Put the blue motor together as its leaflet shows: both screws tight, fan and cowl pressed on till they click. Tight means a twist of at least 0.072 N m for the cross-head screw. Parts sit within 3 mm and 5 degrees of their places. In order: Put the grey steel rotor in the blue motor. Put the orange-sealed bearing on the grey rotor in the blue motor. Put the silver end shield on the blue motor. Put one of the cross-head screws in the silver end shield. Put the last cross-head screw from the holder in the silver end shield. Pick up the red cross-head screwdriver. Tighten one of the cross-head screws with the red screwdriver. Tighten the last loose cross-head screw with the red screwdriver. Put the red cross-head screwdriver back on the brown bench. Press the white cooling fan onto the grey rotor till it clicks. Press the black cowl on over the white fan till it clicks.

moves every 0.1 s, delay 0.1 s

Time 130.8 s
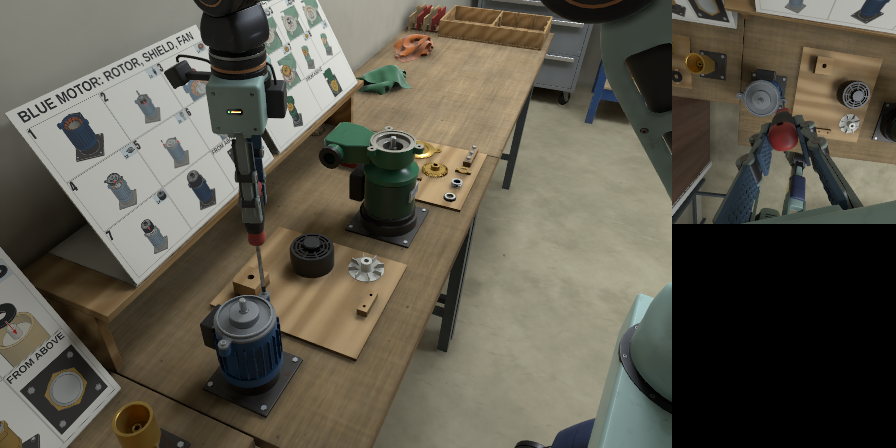C538 R471603394500600500524501597030e544517348

R499504499500513500500
hold
hold
R500498500
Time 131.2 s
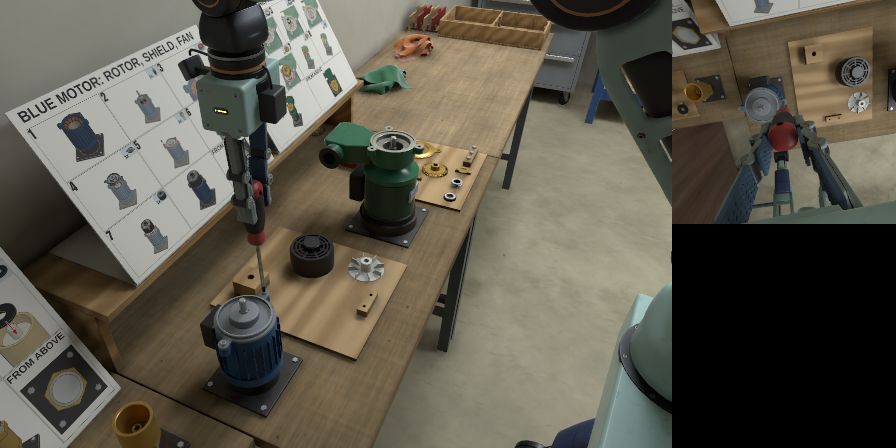C538 R471603393500600500534500594030e544517348

R500493499500496500500
R500492499500475500500
R500496500500453499500
R499499501500443499500
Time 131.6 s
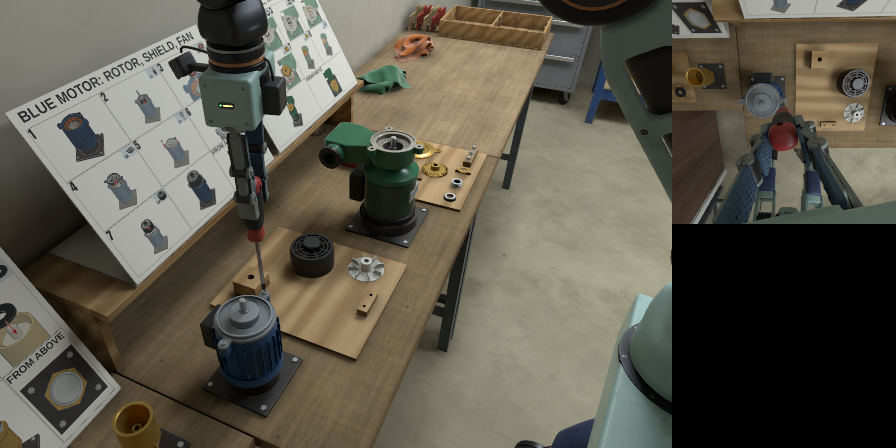C538 R471601393500600500499500600030e545516349

R499500500500441500500
R500500500500441500500
R500500500500441500500
R500500500500441500500
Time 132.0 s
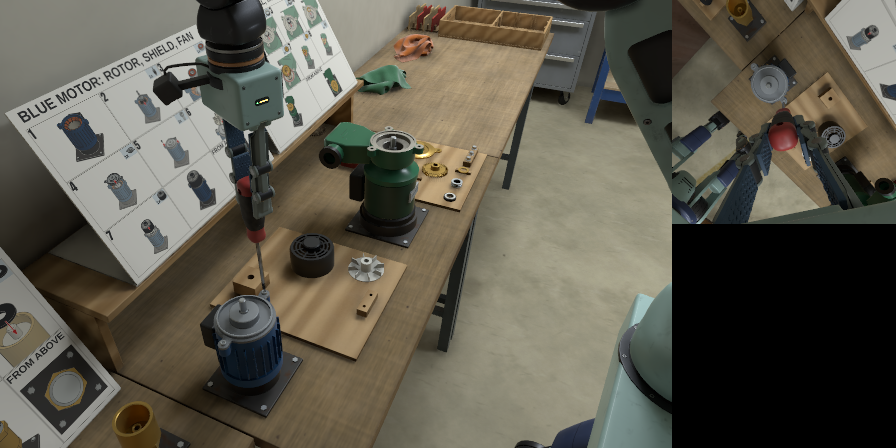C538 R471601393500600500429500570030e547515353

R500500500500440500500
R500499500500440500500
R500500500500440499500
R501500500500441499500
